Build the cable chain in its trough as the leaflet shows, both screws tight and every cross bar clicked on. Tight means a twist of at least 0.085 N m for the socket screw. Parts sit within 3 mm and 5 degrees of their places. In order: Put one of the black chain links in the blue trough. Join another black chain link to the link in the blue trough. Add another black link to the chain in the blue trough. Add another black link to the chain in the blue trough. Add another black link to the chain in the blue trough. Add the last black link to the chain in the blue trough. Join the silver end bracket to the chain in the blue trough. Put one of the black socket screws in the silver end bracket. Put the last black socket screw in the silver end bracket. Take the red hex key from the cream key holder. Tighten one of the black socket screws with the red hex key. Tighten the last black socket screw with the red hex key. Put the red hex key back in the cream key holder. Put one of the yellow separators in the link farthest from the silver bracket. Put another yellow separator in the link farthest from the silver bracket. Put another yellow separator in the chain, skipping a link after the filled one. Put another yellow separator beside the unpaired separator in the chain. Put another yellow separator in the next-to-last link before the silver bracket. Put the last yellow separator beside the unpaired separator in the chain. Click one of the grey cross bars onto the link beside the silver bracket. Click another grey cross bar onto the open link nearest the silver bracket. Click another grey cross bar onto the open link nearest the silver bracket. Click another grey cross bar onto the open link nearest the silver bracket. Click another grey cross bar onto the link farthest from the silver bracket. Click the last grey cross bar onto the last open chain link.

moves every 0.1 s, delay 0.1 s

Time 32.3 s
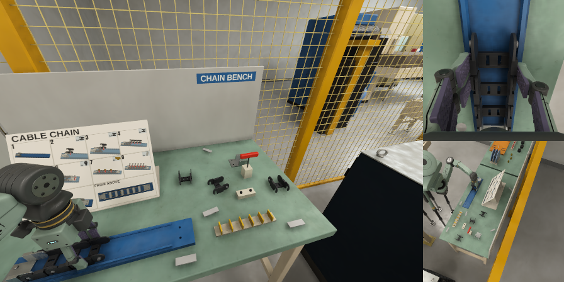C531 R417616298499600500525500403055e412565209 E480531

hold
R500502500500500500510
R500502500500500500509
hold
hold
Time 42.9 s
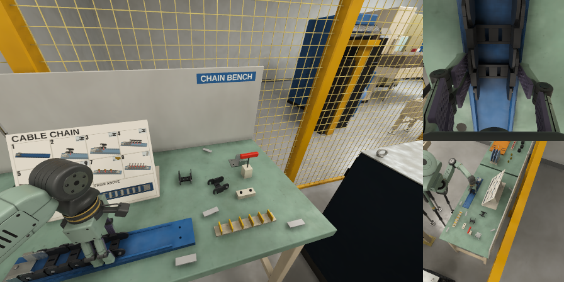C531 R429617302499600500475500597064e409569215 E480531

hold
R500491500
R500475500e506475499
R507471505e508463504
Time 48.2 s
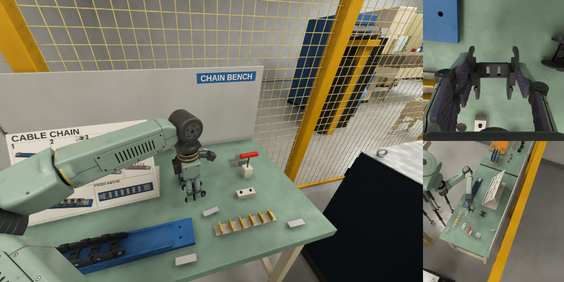C531 R480605338499600506464494593055e415554274 E480531

R456495460501504501500
R456496461501503501500
R456497461501503501500e493513433
R459498463501503501500e501506434
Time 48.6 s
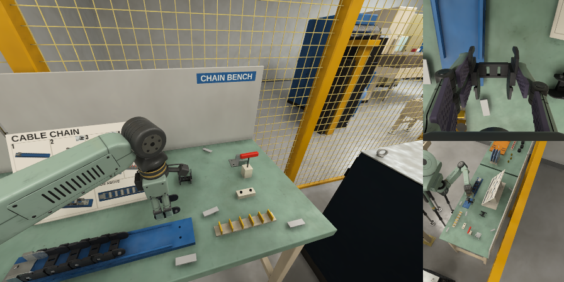C531 R461603321498600509470491595055e407561247 E480531

R464500468501503501500e504509444
R469503473501503501500
R476506479501502501500e505514466
R485508487e507501475
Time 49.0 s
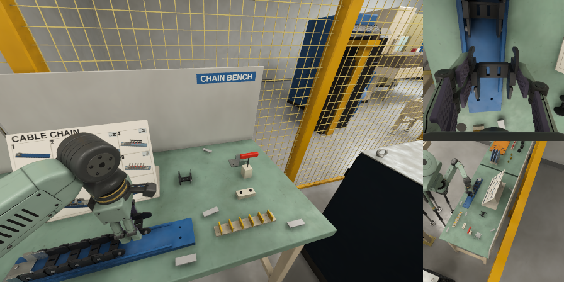C531 R445603307497599512474488596055e408566222 E480531

R494509494500501500500e506495485
R499507499e504493494
R500503501500500500500e501497498
hold
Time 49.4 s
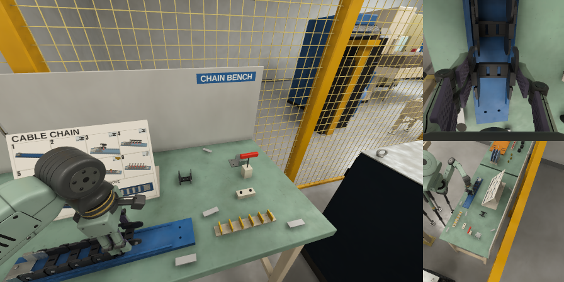C531 R442607303497599512476488596055e410566214 E480531

R500500500
hold
R500502500
R500504500500499501500
R499505500
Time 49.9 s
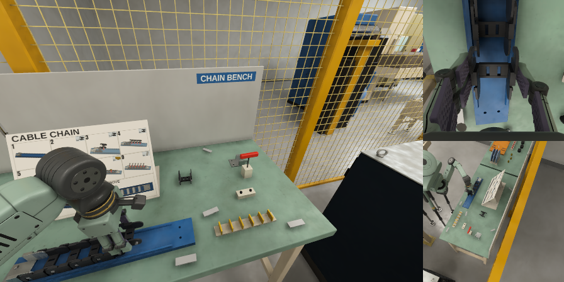C531 R441607303497599512476488596055e410566214 E480531

R499504501
R500504502
R500504503
R500505502498500500500
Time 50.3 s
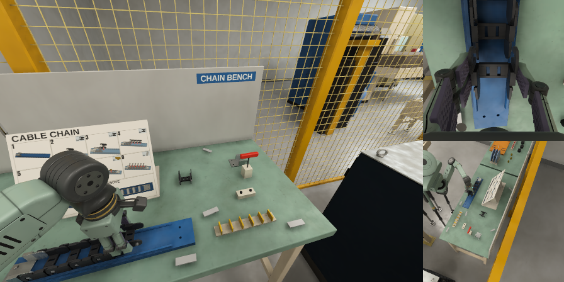C531 R441609304496599512475487596055e410566214 E480531

R499507501496500499500
R499510501494500498500
R500513501492500498500
R500513501493500499500
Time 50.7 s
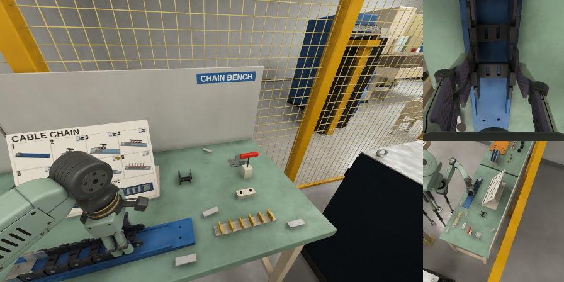C531 R441612304498600506475493596055e409566218 E480531

R500510500
R500506500
hold
hold
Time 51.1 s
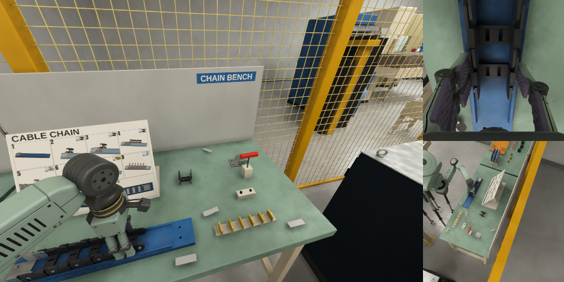C531 R441616305499600500474500597055e408566221 E480531

R500502500500500500510
R500502500500500500509
hold
hold
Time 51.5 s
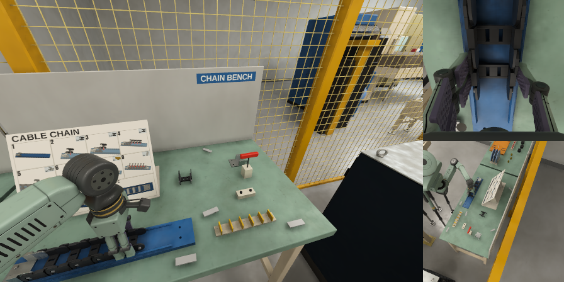C531 R441617305499600500474500597059e408566221 E480531

hold
hold
R500491500
R500475500
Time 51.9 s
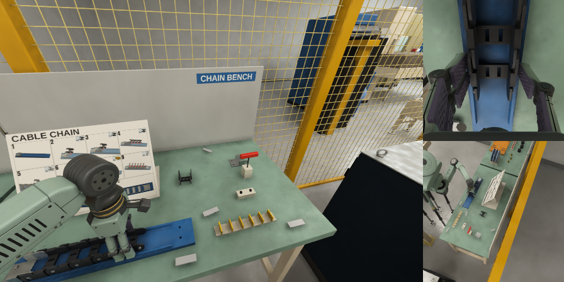C531 R441616305499600500475500597064e408566221 E480531

R504471509500495500500
R511482524500485500500
R518493540500476500503
R523497552500468500500
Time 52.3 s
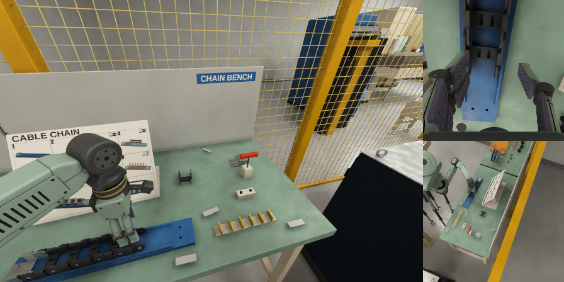C531 R444607311499600500461500592064e409559227 E480531

R526497558500464500500e505483566
R527497559501463500500e505499569
R528499560501463500500e510502568
R528503559501464500500e514506565
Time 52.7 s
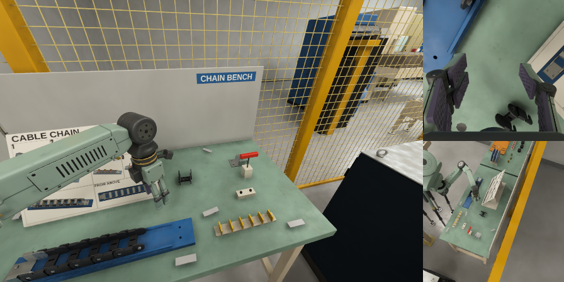C531 R455606336499600499420500559067e411552255 E480531

R528507560501463500500e519504561
R524510558502464500503
R522509554502467500500
R517507546501473500500
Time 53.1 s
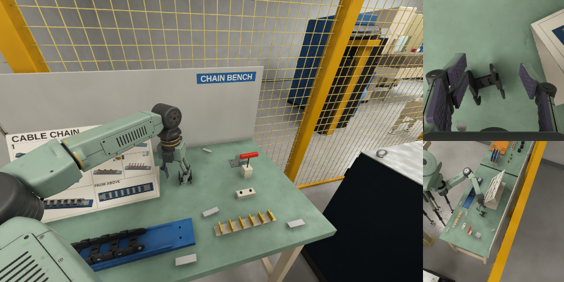C531 R466609361500600499400500509070e419553282 E480531

R511507534501480500500
R506509519502488501500
R502508508502495501500
R500505503
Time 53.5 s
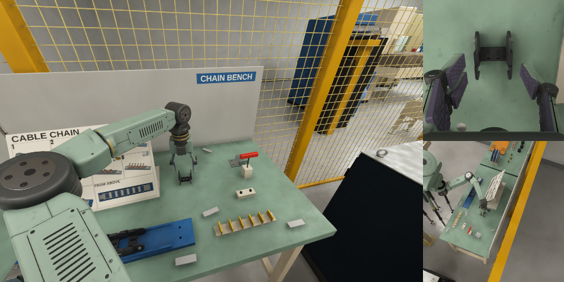C531 R471612374500600500401500484070e427553294 E480531

hold
hold
hold
R500502500500500499500
R499504500
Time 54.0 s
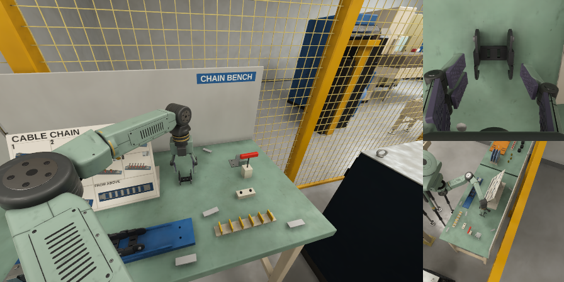C531 R471613374500600500401500484070e427553295 E480531

R499509500
R500512499
R500512500
R500510500
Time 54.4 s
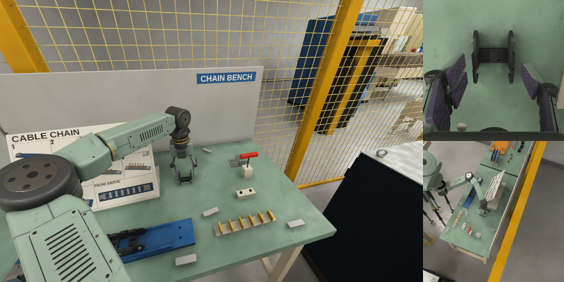C531 R471616374500600500401500483070e427555295 E480531

R500507500
R500504500500500500475
hold
hold
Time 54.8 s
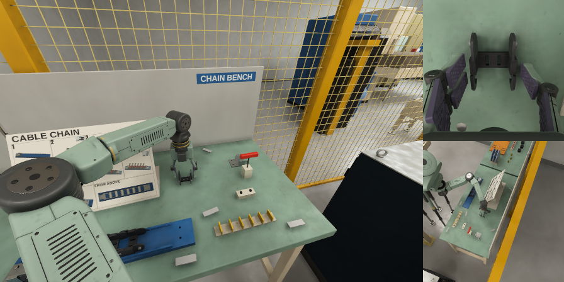C531 R470620374500600500401500483070e426557295 E480531

hold
hold
hold
hold
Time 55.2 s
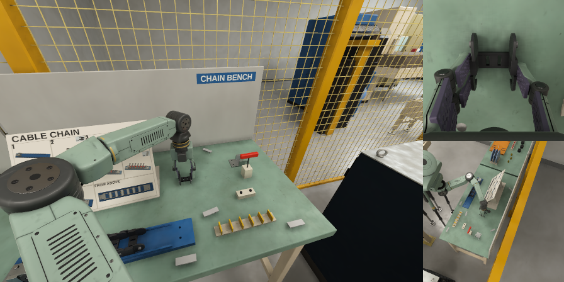C531 R471620374500600500401500483056e426557295 E480531

hold
R500498500
R500489500
R500480497500498500500
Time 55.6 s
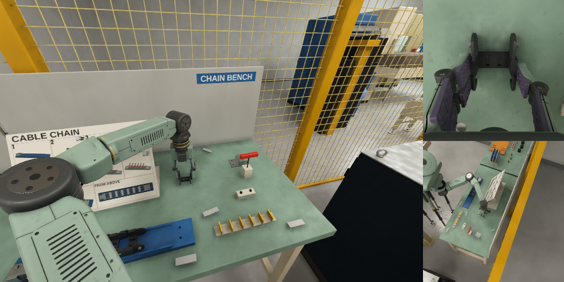C531 R471619374500600500401500483055e426557295 E480531

R496477484500489501500e492498488
R491479469499477502500e485497476
R486483454499466502500e480496466
R484484443498458502500e478492456
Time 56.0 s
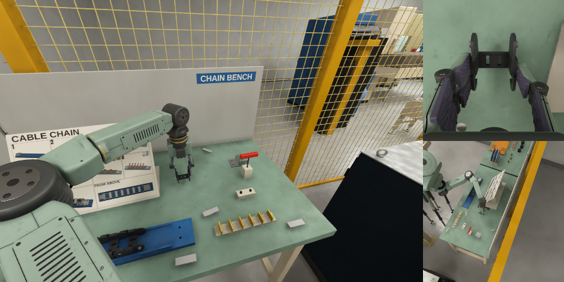C531 R469610367499600500406499467055e423554289 E480531

R482486438497455502500e482486450
R482489437495454502500e483493450
R483492438495455501500e486496450
R484494440495456501500e491490445
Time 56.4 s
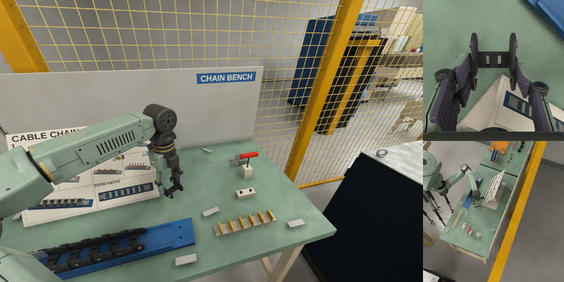C531 R461604342497600497445495416055e415550268 E480531

R485496443495458500500e493496446
R487499450496464500500e493507453
R489503459496470499500e496506458
R492506469497477499500e500501466
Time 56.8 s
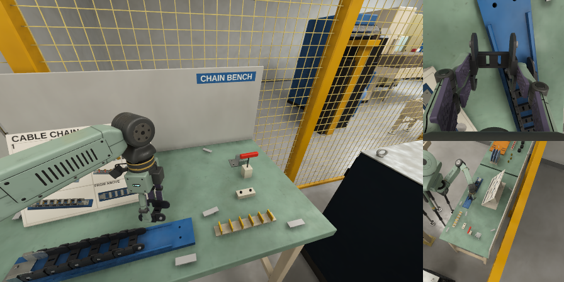C531 R455602316500600491508491401055e411550240 E480531

R495509482498487500500
R498510493499495500500
R500507499
hold
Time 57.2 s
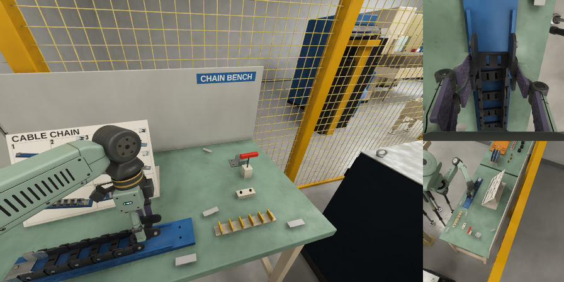C531 R453606309503599488525488404055e411551235 E480531

hold
hold
R500502501
R500504501501500500500
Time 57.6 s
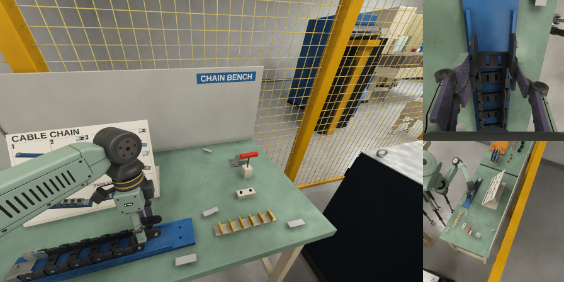C531 R453607309503599488524488404055e411551235 E480531

R500505500
R500504498
R500504497
R500504497
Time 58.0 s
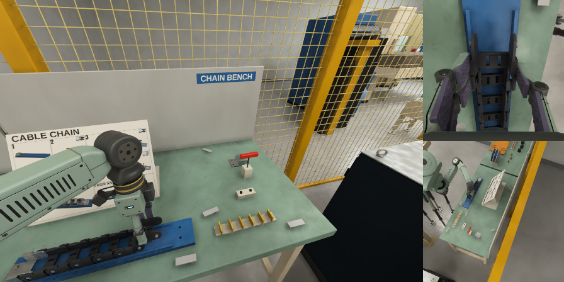C531 R453608309503599489524489404055e410552235 E480531

R500507498503500501500
R501509499506500502500
R501511499508500502500
R500513499508500502500
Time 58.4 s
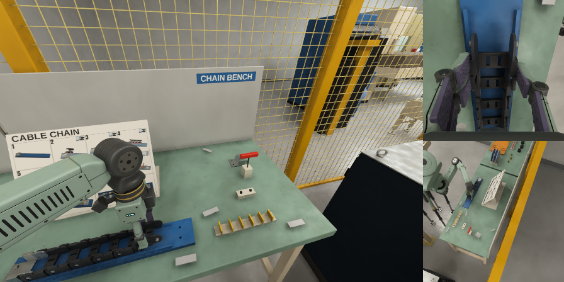C531 R453612308500600497525497403055e410554230 E480531

R500511500505500501500
R500508500
hold
hold
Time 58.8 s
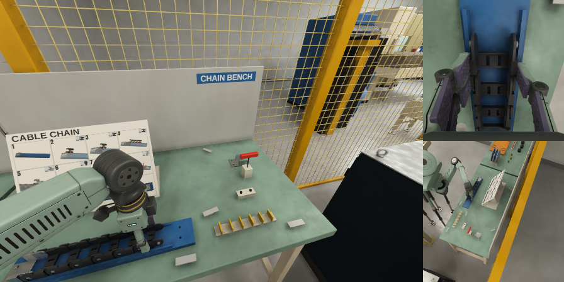C531 R453616308500600501525501403055e410556228 E480531

R500501500
hold
R500501500500500500510
R500501500500500500509
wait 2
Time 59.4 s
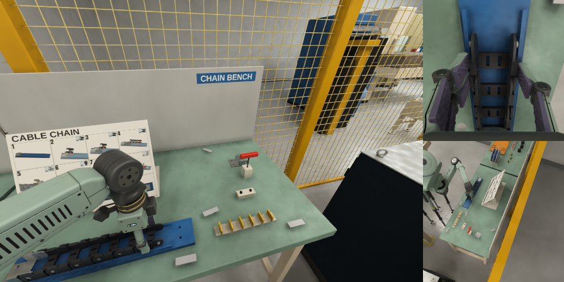C531 R453616308500600501525501403063e410556228 E480531

hold
hold
R500491500
R500475500
R506470506
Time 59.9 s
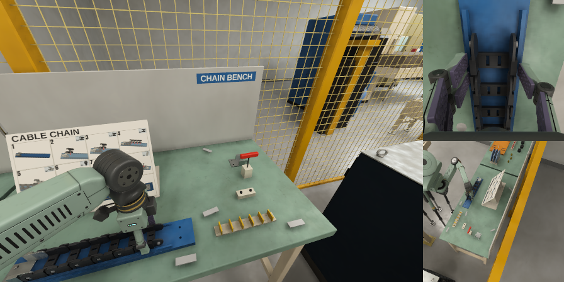C531 R453615308500600501525501403064e410555228 E480531

R517479518
R528488531500501500500e497496550
R536491541e498502567
R539492546500501500503e508493569
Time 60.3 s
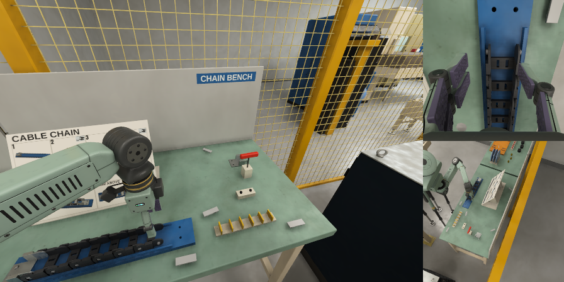C531 R460605315499600501524501403064e411550239 E480531

R541491549500501500503e514493570
R540492548e517503569
R541494548e522501564
R541496546501501500500e529495556
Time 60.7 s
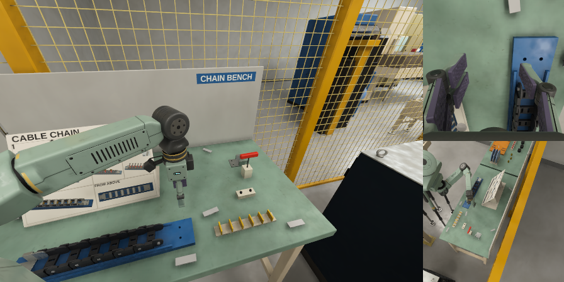C531 R477601336499600500523500403067e416549270 E480531

R542497547501501500500e534495553
R540500548
R538504549501501499500
R536507551501501499503
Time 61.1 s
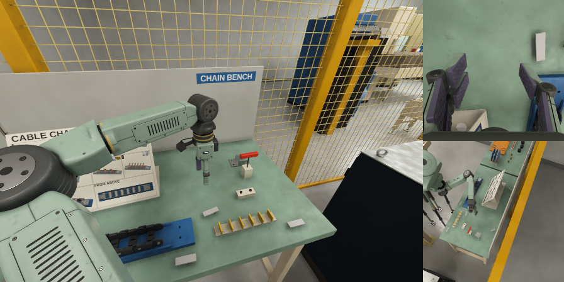C531 R495600356499600500522500403067e430547294 E480531

R532509552501501500500
R531510552501501500500
R532512552501502500500
R536512549502502500500
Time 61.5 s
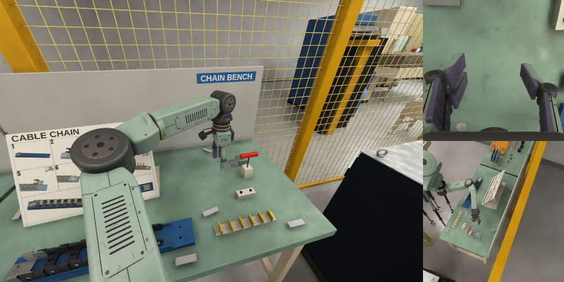C531 R512604381500600499520499402070e455553317 E480531

R541511543
R541510534502501500500
R538510525
R527510516
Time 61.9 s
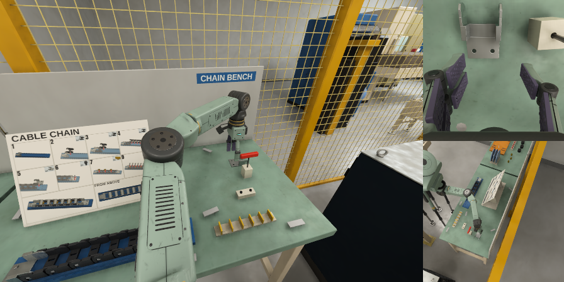C531 R530609398500600499518499402070e479558327 E480531

R515511508
R505509504
R501504502
R500501501
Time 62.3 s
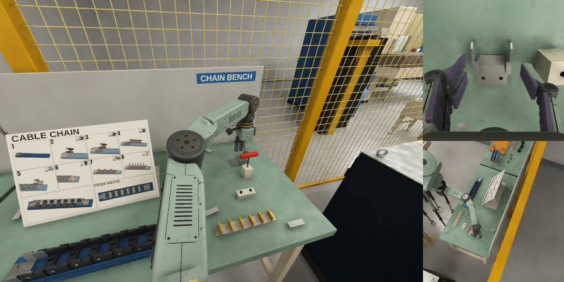C531 R536612401500600500518500402070e483561329 E480531

hold
hold
hold
R500502500
R499504501500501500500
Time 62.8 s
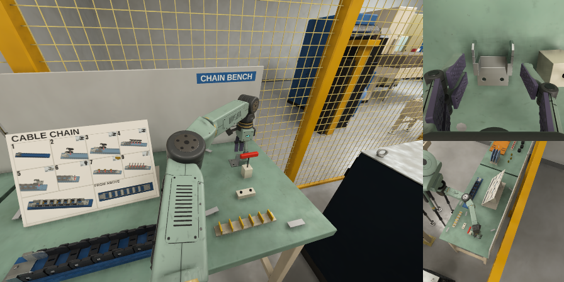C531 R536613402500600500518500402070e483561329 E480531

R499509501
R500513500
R500513500
R500510500
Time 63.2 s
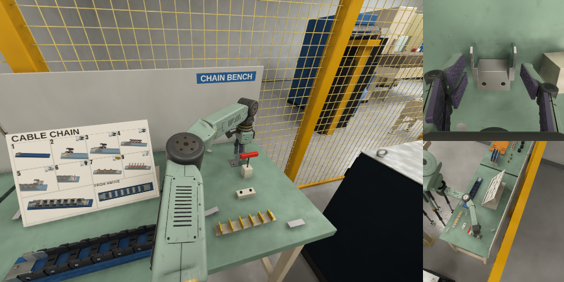C531 R536617402500600500517500402070e482562329 E480531

R500506500
R500504500500500500475
hold
R500501500
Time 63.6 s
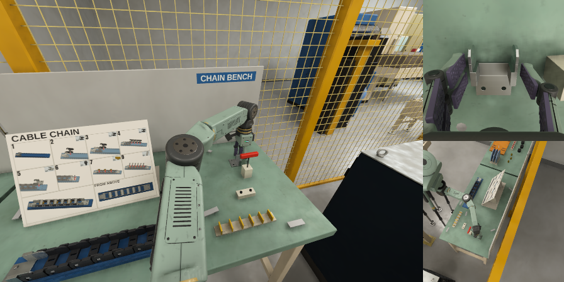C531 R536619402500600500517500402068e482564329 E480531

hold
hold
hold
R500498500
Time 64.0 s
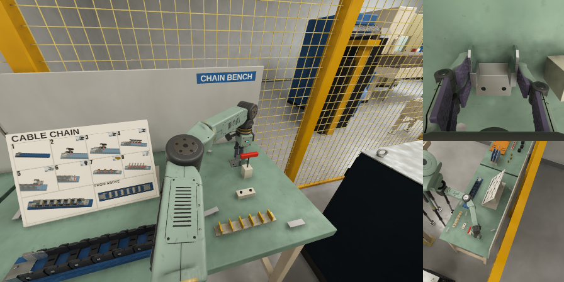C531 R536619402500600500517500402056e482564329 E480531

R500490500
R498480498500502500500
R487477491501513500500
R473481481501525500500
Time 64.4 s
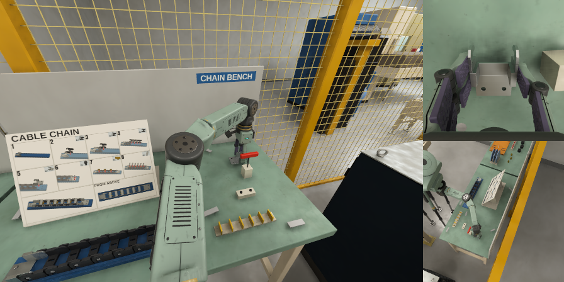C531 R535614401500600501514501401056e482562329 E480531

R462485471501535500500
R458485463500542500500e440494478
R461485455500545499500
R465486450500545499500
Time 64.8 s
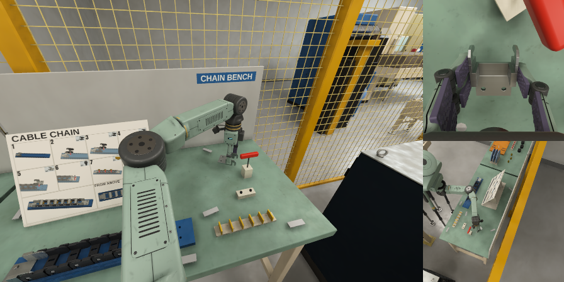C531 R519608388501600503460503408056e461557322 E480531

R468486446500546499500
R470486444500546499500
R469489446500545499500
R467492449499545499500
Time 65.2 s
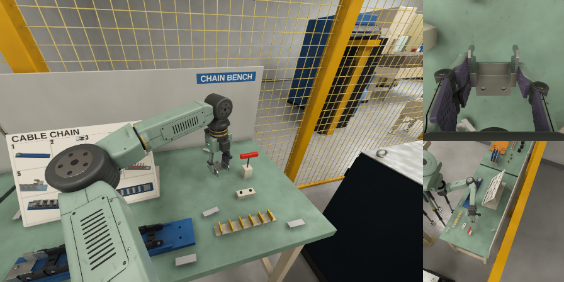C531 R504601361505600504408506462056e432558303 E480531

R465496452498545499500
R464499454499546499500e466512460
R465501457499546498500e472500456
R465502456498546498500e475495452
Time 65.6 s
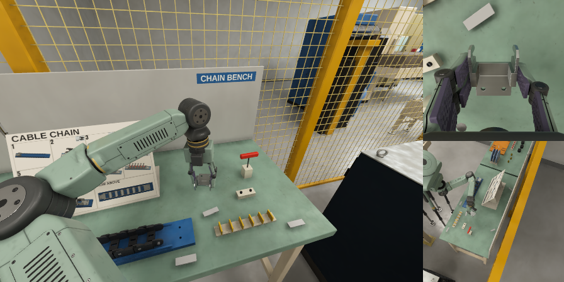C531 R491601344508600500402507520056e421562290 E480531

R465503455498546499500e479495451
R466504456498544499500e482497451
R468503459498541499500e487496453
R470503463498538499500e490495455
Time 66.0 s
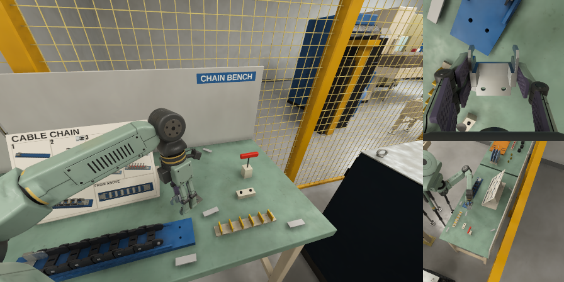C531 R476602325507600493436510576056e411561269 E480531

R474504469498532500500e494496463
R480505476498524500500e496497470
R489507486499514500500e499495480
R495509494499506500500e501494490
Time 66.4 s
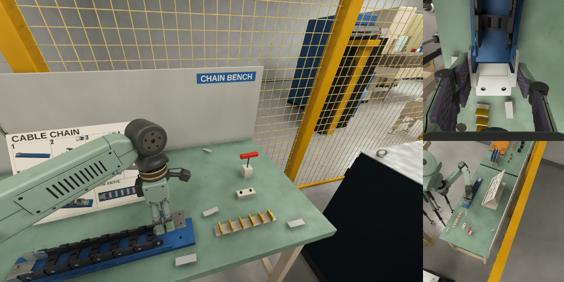C531 R466605313503599489475512596056e408559250 E480531

Re501496496
R500502500
hold
hold
R500502501
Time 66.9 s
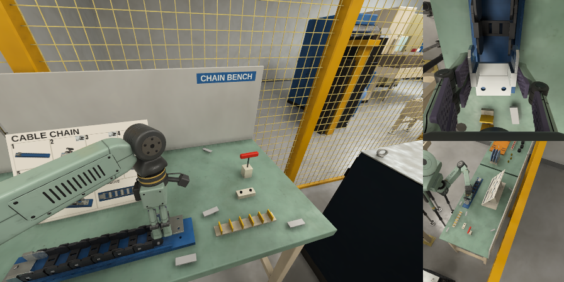C531 R465606312503599488476512596056e408558249 E480531

R499504501500500499500
R500504500
R500504499
R501504497
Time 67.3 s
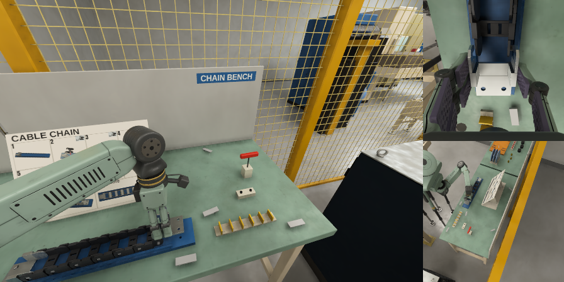C531 R465608312504599488476513596056e408559249 E480531

R500504497501500500500
R500506498503500501500
R500508499506500501500
R501511499508500501500
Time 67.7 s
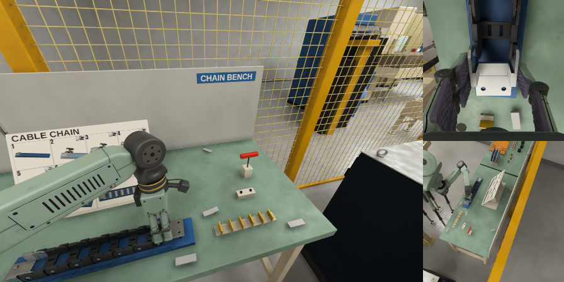C531 R466611311503600491476509597056e407560248 E480531

R500513499508500502500
R500510499505500501500
R500507500
R500504500500500500500
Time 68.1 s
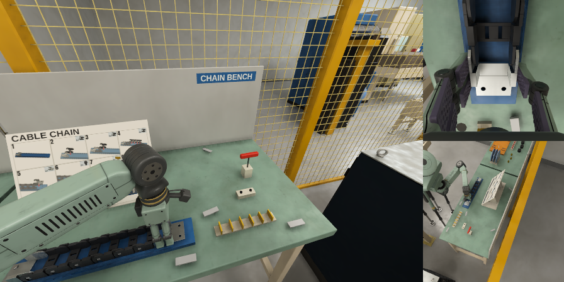C531 R466615311501600500476500597056e406563243 E480531

hold
hold
R500501500500500500510
R500501500500500500508
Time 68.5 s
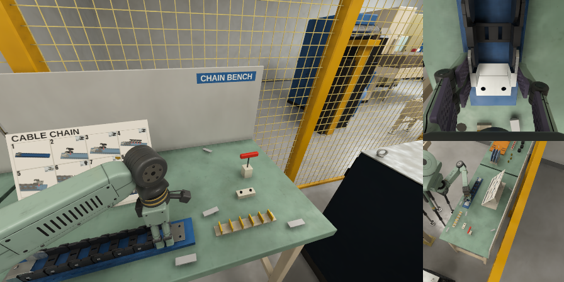C531 R466616311501600500476500597056e406564243 E480531

hold
hold
R500491500
R500475500
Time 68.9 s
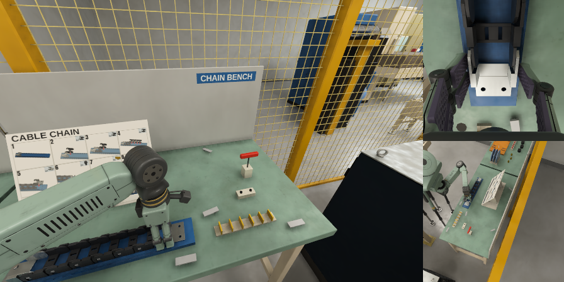C531 R466616311501600500476500597064e406564243 E480531

R507469505500500500495
R521479513
R535489522500500500485
R547495529
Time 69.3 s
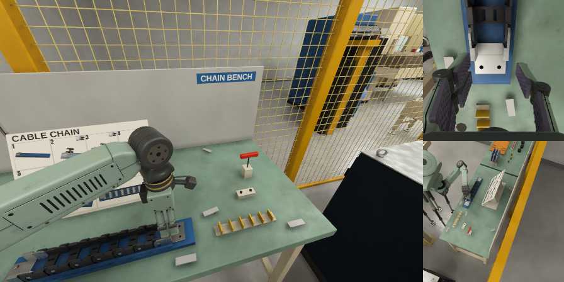C531 R472606315501600500476500597058e408558248 E480531

R553499534500500500479e521488569
R554502534e525498571
R554504534500500500483e530498566
R554505534e533507564
